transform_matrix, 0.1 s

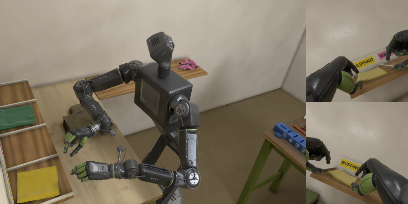R 589 71 316, 77 30 -57, 61 -8 79, 13, tips 15 27 124, 15 66 125, 7 44 74, -10 40 66, -22 39 59. L 615 200 313, 67 -48 -57, -61 8 -79, 14, tips 15 -27 124, 15 -67 125, 6 -44 74, -10 -40 66, -22 -39 59. Base. Camera 909 952 1272, -53 -61 -59, -79 60 9
right matrix: -0.187 0.612 0.768 0.589 0.952 -0.082 0.296 0.071 0.245 0.787 -0.567 0.316; gripper: 0.013; thumb: 0.015 0.027 0.124; index: 0.015 0.066 0.125; middle: 0.007 0.044 0.074; ring: -0.010 0.040 0.066; little: -0.022 0.039 0.059
left matrix: -0.421 -0.613 0.669 0.615 -0.876 0.081 -0.476 0.200 0.238 -0.786 -0.571 0.313; gripper: 0.014; thumb: 0.015 -0.027 0.124; index: 0.015 -0.067 0.125; middle: 0.006 -0.044 0.074; ring: -0.010 -0.040 0.066; little: -0.022 -0.039 0.059
base: 0.000 0.000 0.000

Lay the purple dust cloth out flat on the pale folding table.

right matrix: -0.186 0.612 0.768 0.586 0.952 -0.082 0.296 0.069 0.244 0.786 -0.568 0.318; index: 0.015 0.067 0.125; ring: -0.010 0.040 0.065
left matrix: -0.423 -0.614 0.667 0.604 -0.874 0.082 -0.478 0.204 0.239 -0.785 -0.571 0.318; ring: -0.010 -0.040 0.065
